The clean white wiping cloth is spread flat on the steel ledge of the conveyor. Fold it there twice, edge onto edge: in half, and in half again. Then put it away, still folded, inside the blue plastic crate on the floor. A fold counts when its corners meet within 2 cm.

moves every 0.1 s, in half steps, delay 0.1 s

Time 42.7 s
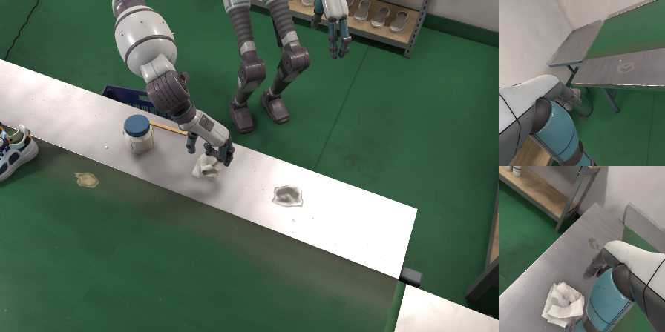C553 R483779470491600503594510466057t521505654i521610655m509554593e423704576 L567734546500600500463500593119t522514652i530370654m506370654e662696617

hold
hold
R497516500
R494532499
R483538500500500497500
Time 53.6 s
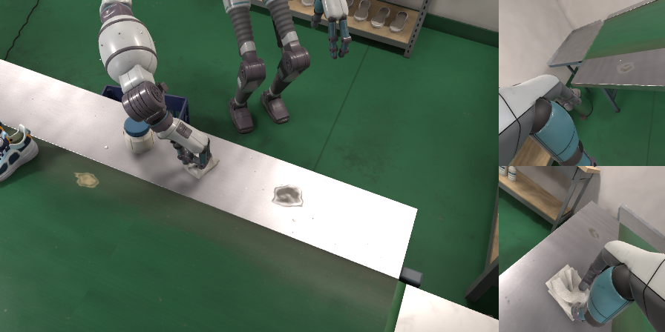C553 R471788471500600500593500464008t522537653i523578655m509554593e414712581 L567734546500600500463500593119t522514652i530370654m506370654e662697617

Rt500505500i501495500
Rt500505500i501495500
Rt499505500i500495500
Rt499505500i500495500
Rt500505500i501495500
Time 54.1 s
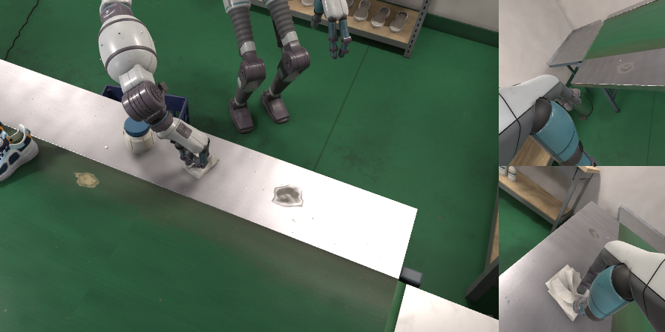C553 R471788471500600500593500464000t521545653i524571655m509554593e414712581 L567734546500600500463500593119t522514652i530370654m506370654e662697617

Rt500505500i501494500
Rt500505499i501494499
Rt500507499i500493498
Rt500504499i500496499
Rt501513496i502488496m500500498
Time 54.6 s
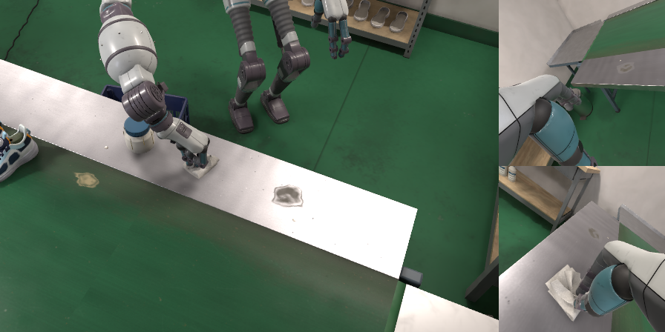C553 R471788471500600500593500464000t521548654i524568656m509554593e414712581 L567734546500600500463500593119t522514652i530370654m506370654e662697617

Rt503522492i504477492m500499496
R500496500498502497500t503526490i505475490
R499486498496504491500t503523491i504477491m500500496
R498480497495508486500t502523492i504479492m500500496
R498478494494510485500t502521493i503480493m500500496
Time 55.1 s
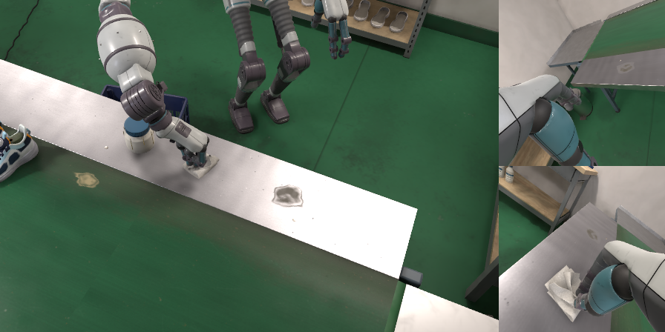C553 R471786471504600498592495462000t522548654i527566656m509554587e412713583 L567734546500600500463500593119t522514652i530370654m506370654e662697617

R498480494492510483500i499481492m500500496
R502482493491510482500m500500496
R504488495494508485500m500500496
R502492496497504492500m500501497
Ri502487495m500501498
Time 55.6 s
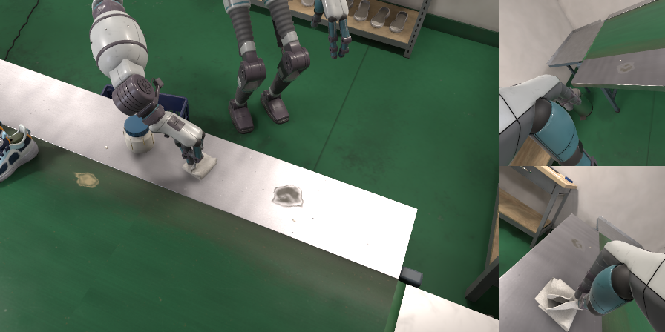C553 R472781469517598491587481455000t514551653i526561654m509554581e408715587 L567734546500600500463500593119t522514652i530370654m506370654e662697617

R500500500m500502498
Rt509517495
hold
hold
R500500500
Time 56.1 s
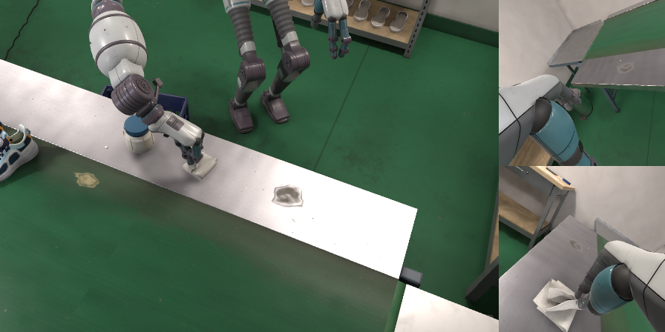C553 R472781469518598491587480455000t514551653i526561654m509556579e407715587 L567734546500600500463500593119t522514652i530370654m506370654e662697617

R498502501500506500500t509516496i502488496
R494506505499520498500t509515496i502489496
R489510506498530497500i502490496
R488512507499532496500
R489514506500534497500t508514496
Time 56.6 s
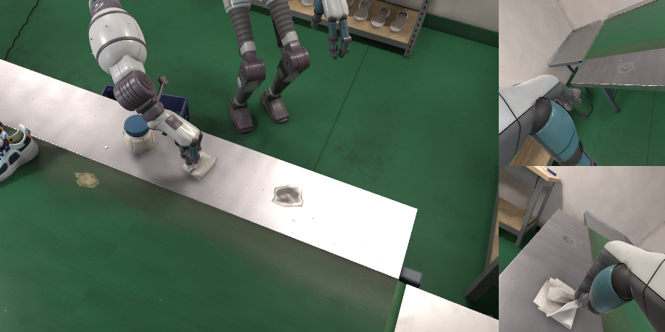C553 R470783470517598487577479440000t514551653i526560654m509556579e402714593 L567734546500600500463500593119t522514652i530370654m506370654e662697617

R492514503500534497500i501492497
R494514505502534496500
R494516505505534496500
R494518502506534498500t508514496
R494518499506532498500
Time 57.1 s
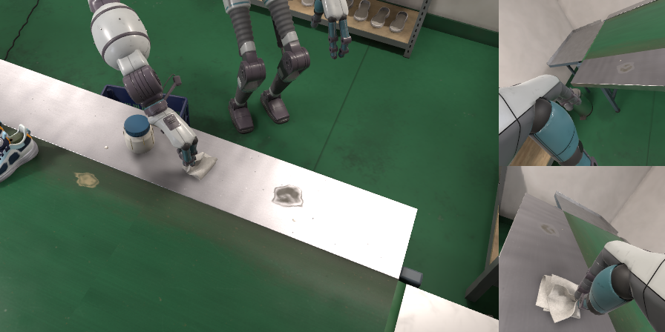C553 R468788471516598486553480418000t515550653i527560654m509556579e399712598 L567734546500600500463500593119t522514652i530370654m506370654e662697617

R497514500506524498500
R498508501504512499500
R499502498500504500500
hold
R500500500
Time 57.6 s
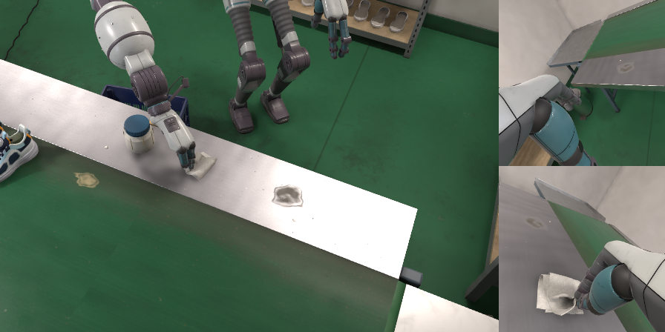C553 R468790471515598486543481412000t515550653i527560654m509556579e399710598 L567734546500600500463500593119t522514652i530370654m506370654e662697617

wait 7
Rt507512497i500495498m500500501
Rt507503499i499504501m500499506
Rt507492500i498513502m500501509
Rt507491500i497517502m500499511
Rt508490499i497518501m500499509
Rt502494500i498515500
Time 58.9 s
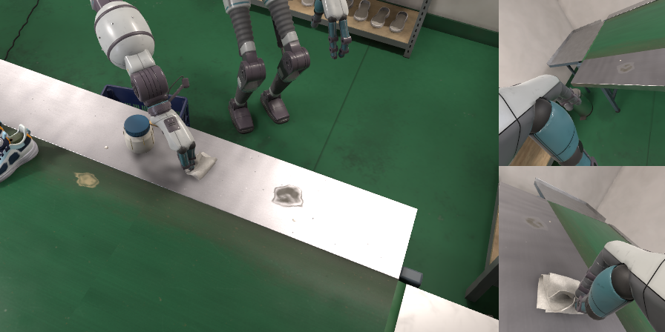C553 R468790471515598486543481412000t521542653i524571656m509555590e399710598 L567734546500600500463500593119t522514652i530370654m506370654e662697617

Rt500497500i500504499
Rt499500500
R494498505i500497499
R484498512
R476492518
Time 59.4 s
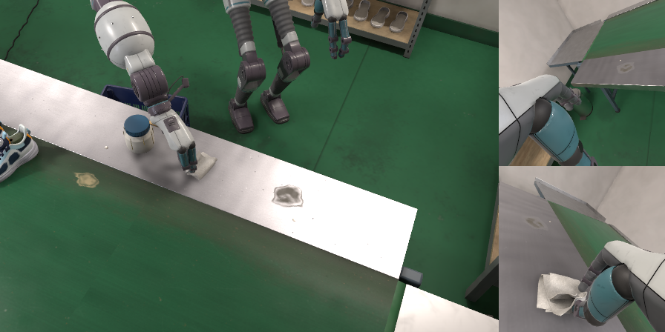C553 R467789472515598486543481412007t521539653i523578655m509554593e397711599 L567734546500600500463500593119t522514652i530370654m506370654e662697617

R476484518501500502500t500504499i500496499m500500498
R484474512504496505500t501507498i501493498m500499496
R494468505507490510500t501508498i501493498
R500462500511486514500m500500496
R502462499513486518500t499495502i499505502m500501503 L502500499
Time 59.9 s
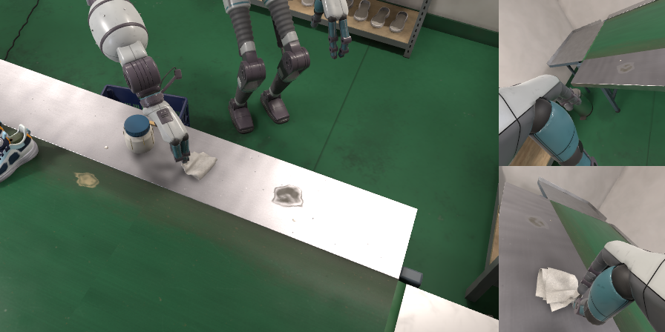C553 R463783475511599490548486413000t522546651i525571653m509554589e396710601 L567734546500600500463500593119t522514652i530370654m506370654e662697617

R502470499511488512500t499492502i499507502m500500503
R502486499506494505500m500500503
R499498498m500500502
hold
hold
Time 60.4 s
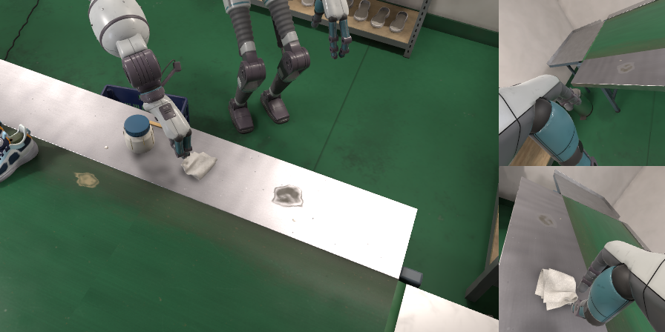C553 R462779475504600497554495416006t521539653i524577655m509554592e399707599 L567734546500600500463500593119t522514652i530370654m506370654e662697617

R500500513501492502500t500496500i499504500
R498500524504482505500t500493500i499507500
R495500526505480506500t500490500i499510500
R495502526505480506500t500489500i499511500
R495502526504480505500t500489500i499511500
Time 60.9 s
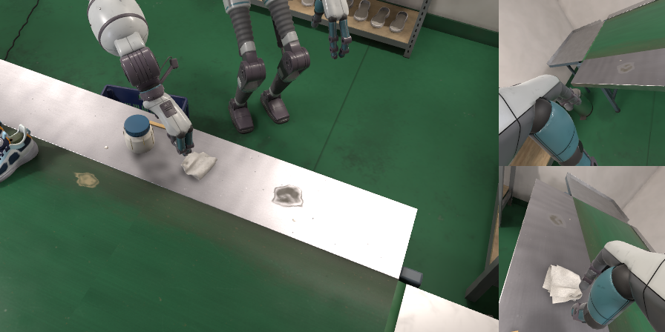C553 R462779479501600499563499422017t521532653i523584655m509554593e398707600 L567734546500600500463500593119t522514652i530370654m506370654e662697617

R496502525504480505500t500489500i499510500
R496504525506480505500
R496506525506480505500
R498512521505484504500
R498518517502488503500
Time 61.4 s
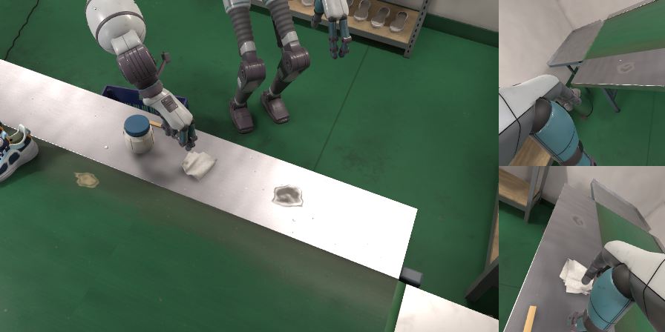C553 R460780487496600503577505437037t521518653i521598655m509554593e397709601 L567734546500600500463500593119t522514652i530370654m506370654e662697617

R499524508502494503500
R498528501
R500528500
R500526500
R500514500 L498500501
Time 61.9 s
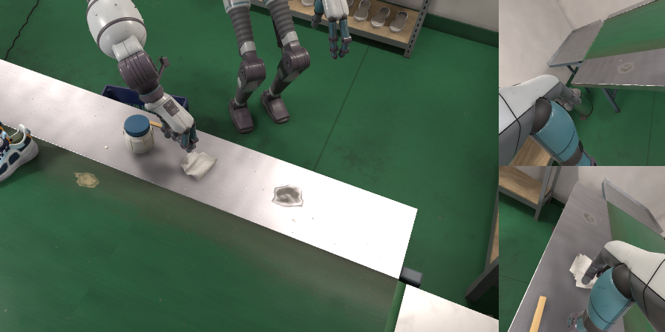C553 R460787489494600504580507440038t521518653i521598655m509554593e397709600 L567734546500600500463500593119t522514652i530370654m506370654e662697617

R500504500
L500500500
hold
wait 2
R498500501
R494500505
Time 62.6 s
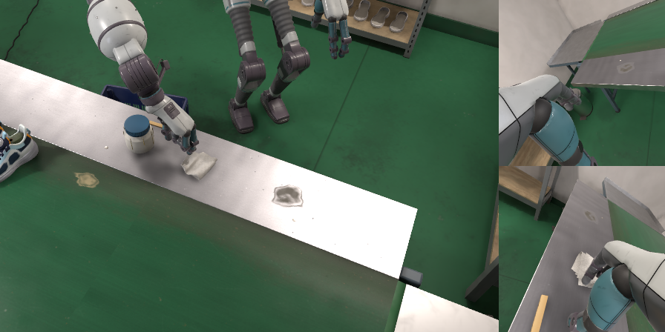C553 R460788489494600504579507440038t521518653i521598655m509554593e397710600 L567734546500600500463500593119t522514652i530370654m506370654e662697617

R492502506
R490502507
R494504505
R497506502
R500506500
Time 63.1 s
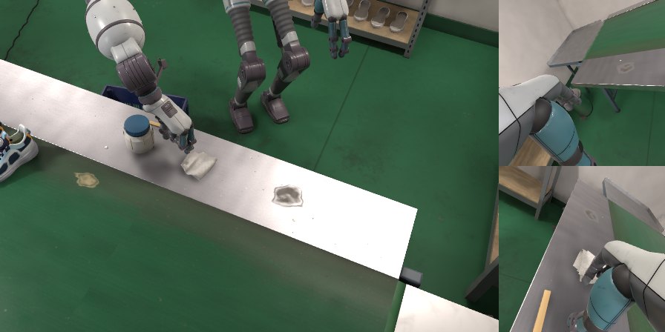C553 R458789490494600504579507440038t521518653i521598655m509554593e396711602 L567734546500600500463500593119t522514652i530370654m506370654e662697617

R500506500
R500506500
R500506500
R500506500
R500506500
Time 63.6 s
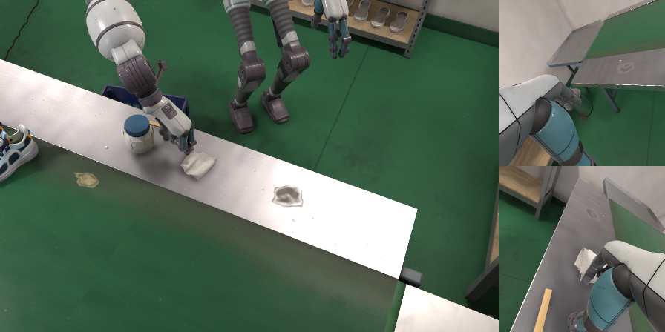C553 R458790490494600504579507440038t521518653i521598655m509554593e396711602 L567734546500600500463500593119t522514652i530370654m506370654e662697617

R500506500
R500500500
Ri500501500
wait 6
R500502500
R503504500
R506504501
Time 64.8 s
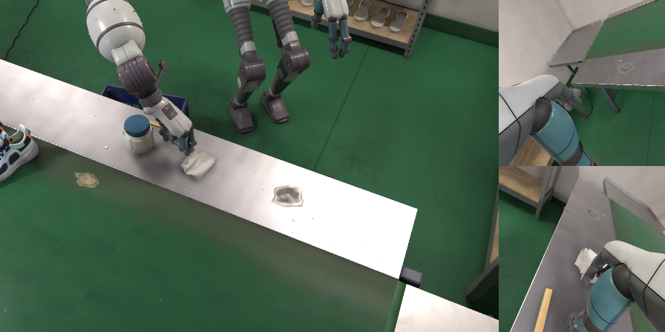C553 R459791490494600504579507440038t521517653i521598654m509554593e396711601 L567734546500600500463500593119t522514652i530370654m506370654e662697617

R508504501
R508504501
R508504501
R508504501
R508504501
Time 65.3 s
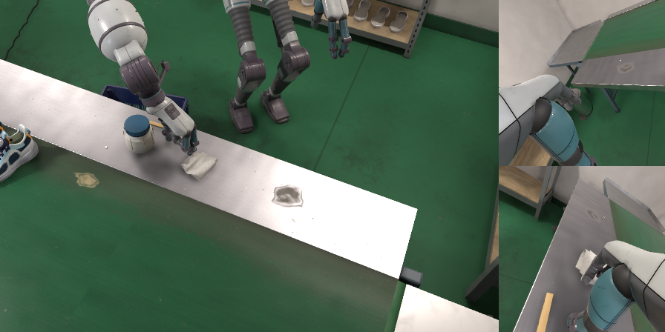C553 R460791490494600504579507440038t521517653i521598654m509554593e396711601 L567734546500600500463500593119t522514652i530370654m506370654e662697617

R508504501
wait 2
Ri500502500
hold
R500502500t500501500i500500501
R500494500t500505500i500496500
R500484500t500508500i501492500
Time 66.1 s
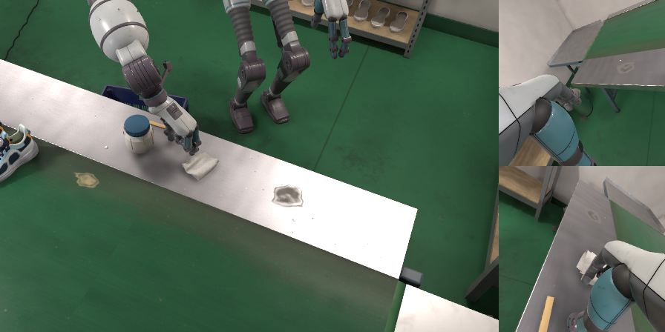C553 R462790490494600504579507440038t521518653i521598655m509554593e397710601 L567734546500600500463500593119t522514652i530370654m506370654e662697617

R500476500t500511500i501490500
R500472500t500510500i501489500
R506476498499502498500t500509500i501489500
R514482495499506498500t500509500i501489500
R518488491498508497500t500509500i501489500
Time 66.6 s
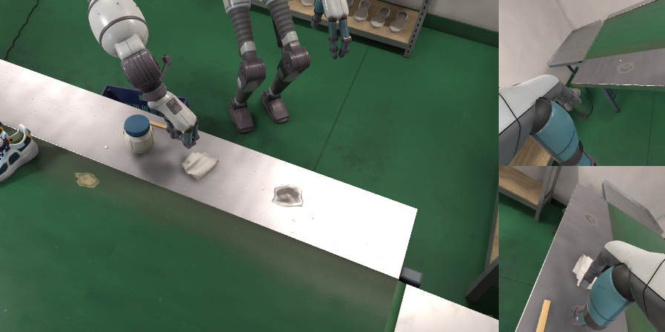C553 R463784490495600503579506439015t521532653i523582655m509554593e396709601 L567734546500600500463500593119t522514652i530370654m506370654e662697617

R523490490498508497500t500510500i501495500
R523492490499508496500t500509500i501495500
R523494490496508495500t500502499i501495499m500500499
R523498490496510495500t500499500i500499500
R523498490498510497500t500501500i500499500
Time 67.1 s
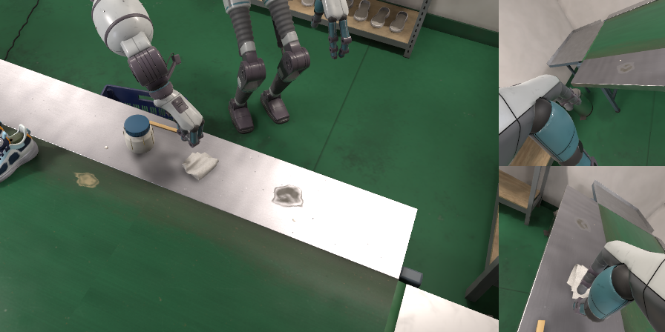C553 R469782487499600502574502432000t521543653i525571655m509554593e398707600 L567734546500600500463500593119t522514652i530370654m506370654e662697617

R523498490498510497500t501505499i501495499
R523498490496510498500t500499500i499500500m500500501
R523500490496510498500t500501500i500501500
R524502489496512498500t500505499i500496499m500500499
R524502489498512497500t500499501i500501501m499500500
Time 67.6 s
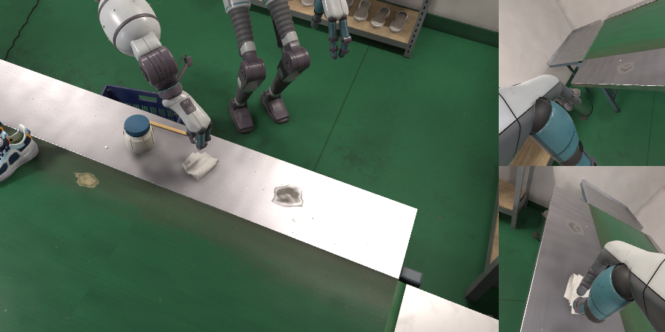C553 R475782485501600500567499426000t522544653i524570655m509554593e399706598 L567734546500600500463500593119t522514652i530370654m506370654e662697617

R523502490499512498500t500498501i500502501
R522504489497510500500t500498501
R523506490497510500500
R517512492499508498500t500501500
R508518497499504498500
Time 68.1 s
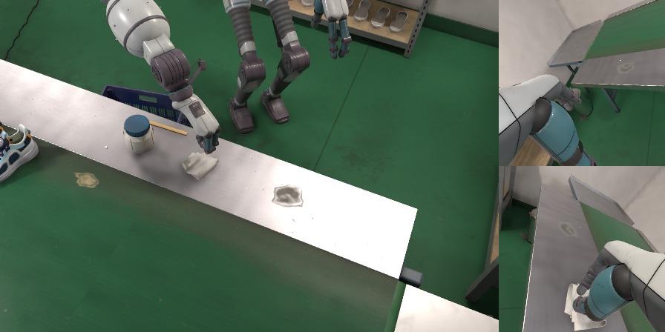C553 R481783482502600498559497419000t522544653i524571655m508554593e403702595 L567734546501600500463500593119t522514652i530370654m506370654e662697617

R502516499
hold
hold
hold
hold
R500500500
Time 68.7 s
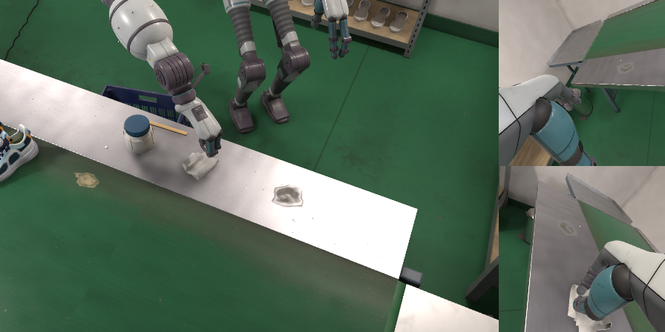C553 R482786481502600497558496418000t522545653i524571655m508554593e404702594 L567734546500600500463500593119t522514652i530370654m506370654e662697617

R500504500496502498500
R500508500492504496500
R500508500494502495500
R500508500
R500510500
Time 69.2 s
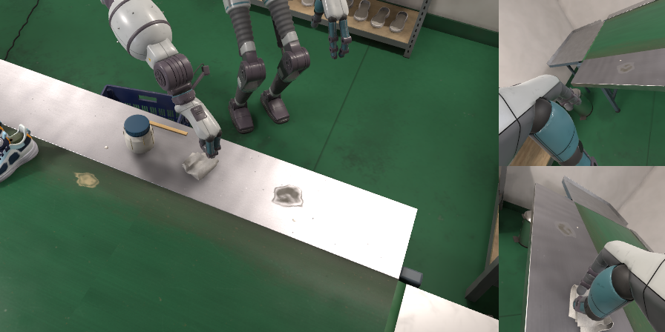C553 R482787481505600493556491418000t522545653i524571655m508554593e402704595 L567734546500600500463500593119t522514652i530370654m506370654e662697617

R500510500
R500510500
R500508500
R500508500
R500508500
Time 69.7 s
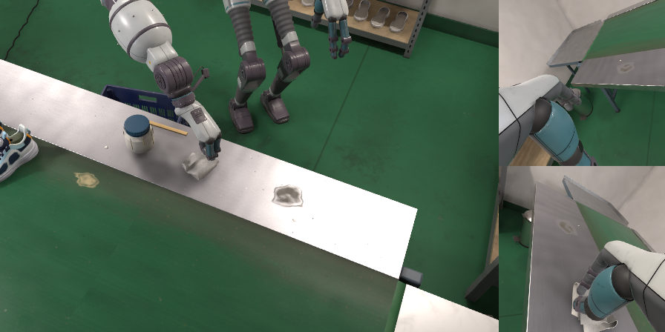C553 R482790481505600493556492418000t522545653i524571655m508554593e402704594 L567734546500600500463500593119t522514652i530370654m506370654e662697617

R500510500
R500510500
R500510500
R500500500
hold
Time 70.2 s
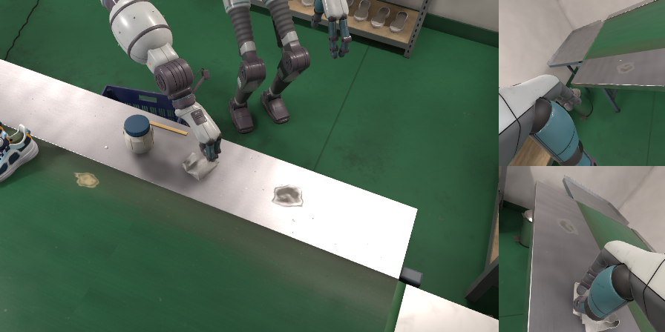C553 R482791481505600493556492418000t521545653i524571655m508554593e403704594 L567734546500600500463500593119t522514652i530370654m506370654e662697617

Ri500499500
hold
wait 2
R500504500
R500506500
Ri499500499
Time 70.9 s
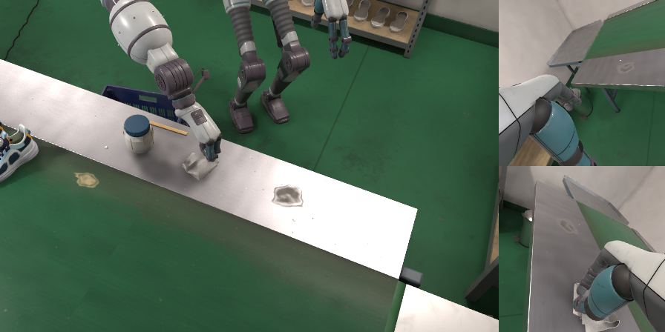C553 R482791481505600493556491418000t521545653i524571655m508554593e403704594 L567734546500600500463500593119t522514652i530370654m506370654e662697617

hold
hold
Ri499501500
hold
hold
hold
R500506500
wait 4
R500508497501500502500t501494500i499505500
R502508496502500503500t500489500i498510500
R504506495504500505500t501486500i498512500
R504506495506500505500t500486501i498511501
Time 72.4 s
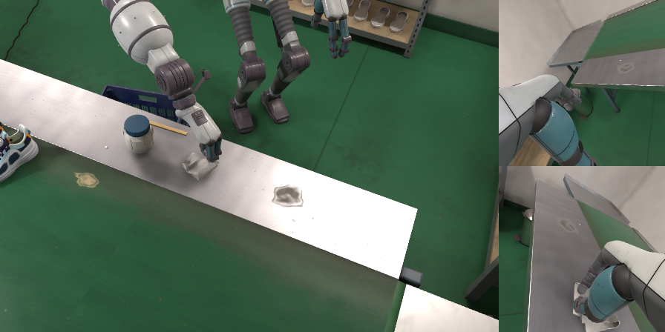C553 R483791481504600494556493418003t521542652i524577654m508554593e404703593 L567734546500600500463500593119t522514652i530370654m506370654e662697617

R504506495t500489501i498508501
R502506496t500496501i499504501
R500508497t500504500i500498500m501500499
R502508496t500511498i501492498m501500496
R502508496t501515497i502488497
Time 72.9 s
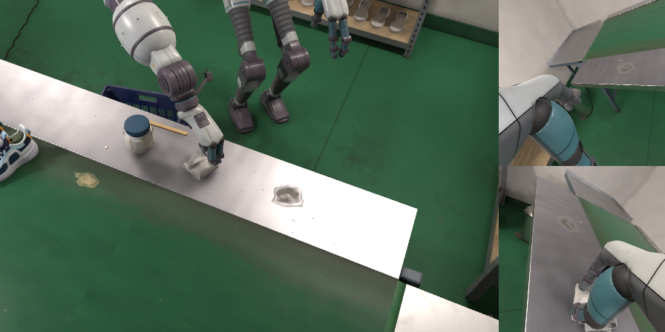C553 R483791480502600497556496418011t522536653i523580654m509554592e406702591 L567733546500600500463500593119t522514652i530370654m506370654e662697617

Rt501510498i501491498m500500496
Rt500504499i500497499m500500496
Rt500499501i500502501m500500496
Rt499497501i499504501m500500496
Rt499496502i499504502m500500496
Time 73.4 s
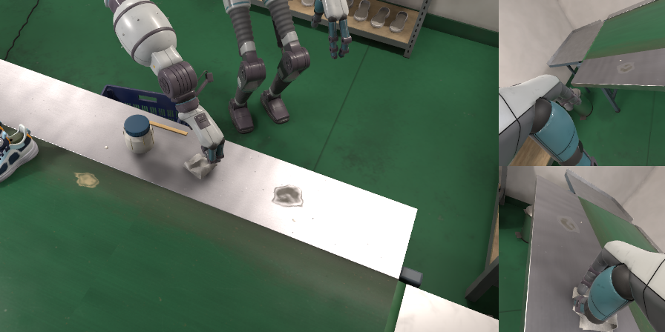C553 R484791479502600497556496418000t522547651i525571652m509554585e406702591 L567734546500600500463500593119t522514652i530370654m506370654e662697617

Rt500496502i499505502m500501497
Rm500500501
Rm500500503
Rt500498500i500502501
R500506497t500496501i500504501m500500503
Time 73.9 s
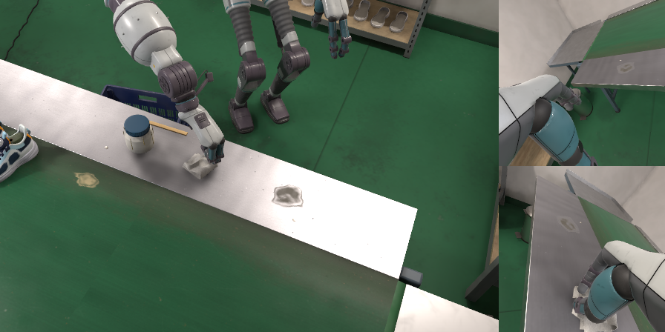C553 R484791479502600496556496418000t522544653i524574654m509554584e406702591 L567734546500600500463500593119t522514652i530370654m506370654e662697617

R502506496t500491501i499508501m499500506
R504506495500500500500t500489501i499510501m499500507
R502508493497500500500t500489501i499508501m500499504
R502508493t500491500i499506500m500500502
R501508494499500498500t500492500i499505500
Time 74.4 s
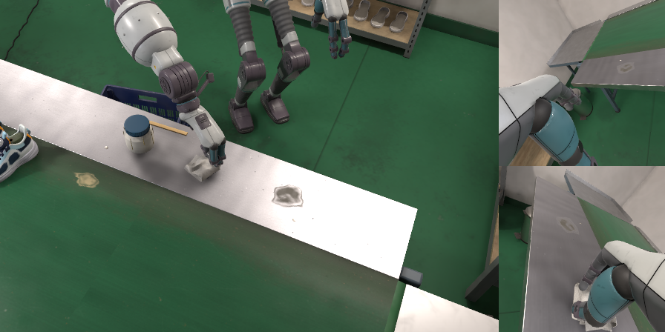C553 R485791478502600495556495418013t522535653i523583655m509554592e407702590 L567734546500600500463500593119t522514652i530370654m506370654e662697617

R501506494t500493500i499504500
R501506494499500498500t500494501
R504506495497498500500t500502500i500499500
R502508496t500509499i501492499m500500497
R502508496499500498500t501517497i502486497m500499496
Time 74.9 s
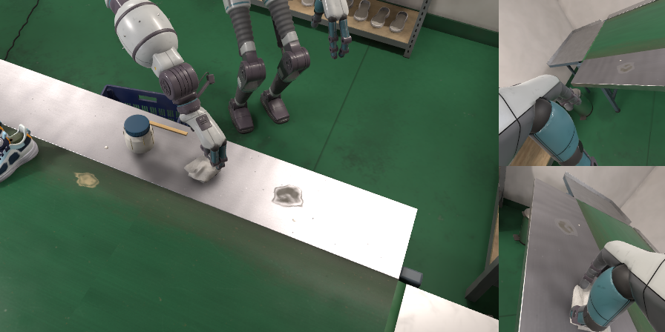C553 R485791477503600494557494418019t522530653i523585654m508554592e408702589 L567734546500600500463500593119t522514652i530370654m506370654e662697617

Rt501517496i502485496m500500496
Rt501509498i501493498m500500496
Rt500500501i500501501m500500496
Rt499495502i499505502m500500496
Rt499495502i499505502m500500496
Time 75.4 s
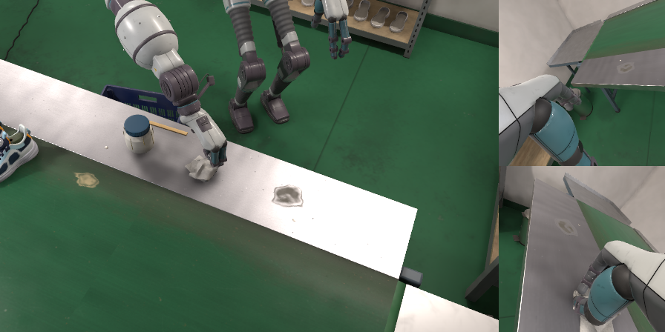C553 R486792476504600494557493418000t523546650i525573652m509554585e408702589 L567734546500600500463500593119t522514652i530370654m506370654e662697617

hold
Rt499496501i499503501m500501500
Rm500500502
R500492500t499495502i499503501m500500503
R499474498t499492502i499505501
